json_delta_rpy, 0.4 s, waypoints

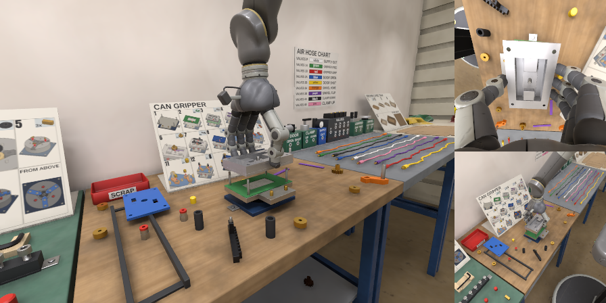R 543 33 121, -1 0 -100, 100 6 -1, 86, tips 0 -56 176, 30 53 178, 0 53 178, -30 53 178. Base. Camera 153 340 241, 85 -48 -22, -50 -86 -6

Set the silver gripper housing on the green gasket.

{"arm": {"position": {"x": 0.6, "y": 0.1, "z": -2.8}, "rotation": {"roll": 0.4, "pitch": -0.5, "yaw": -0.4}, "grip": 0.47, "thumb": {"thumb_x": 0.0, "thumb_y": 26.1, "thumb_z": -3.0}, "index": {"index_x": 0.0, "index_y": -15.2, "index_z": -1.1}, "middle": {"middle_x": 0.0, "middle_y": -15.6, "middle_z": -1.1}, "ring": {"ring_x": 0.0, "ring_y": -15.2, "ring_z": -1.1}}}
